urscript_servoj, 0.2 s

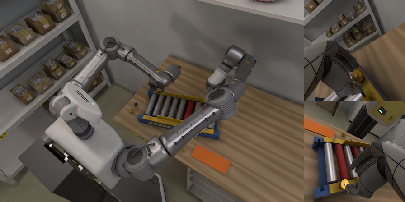R joints 94 44 -111 41 -38 110 29, 666 -266 156, 0 0 -100, -94 34 0, 36, tips 14 24 134, 25 77 135, 7 76 135, -11 43 71. L joints 99 28 -91 103 103 -108 -171, 565 50 96, 0 0 -100, 12 -99 0, 37, tips 14 -24 134, 25 -78 136, 6 -78 135, -11 -43 72. Torso joints 630. Base. Camera -41 -505 1103, 41 43 -80, 59 -80 -12
servoj([1.6440, 0.7747, -1.9322, 0.7166, -0.6718, 1.9211, 0.5136]) # right
rq_move(167) # right
set_thumb([0.014, 0.024, 0.134]) # right
set_index([0.025, 0.077, 0.135]) # right
set_middle([0.007, 0.076, 0.135]) # right
set_ring([-0.011, 0.043, 0.071]) # right
servoj([1.7237, 0.4931, -1.5932, 1.7941, 1.8023, -1.8874, -2.9896]) # left
rq_move(164) # left
set_thumb([0.014, -0.024, 0.134]) # left
set_index([0.025, -0.078, 0.136]) # left
set_middle([0.006, -0.078, 0.135]) # left
set_ring([-0.011, -0.043, 0.072]) # left
set_torso([0.630])
set_base([0.000, 0.000, 0.0000])

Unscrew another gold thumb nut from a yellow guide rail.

rq_move(166) # right
set_index([0.026, 0.077, 0.135]) # right
set_ring([-0.011, 0.043, 0.070]) # right
servoj([1.7207, 0.4924, -1.5949, 1.7936, 1.7981, -1.8851, -2.9892]) # left
rq_move(163) # left
set_middle([0.006, -0.077, 0.135]) # left
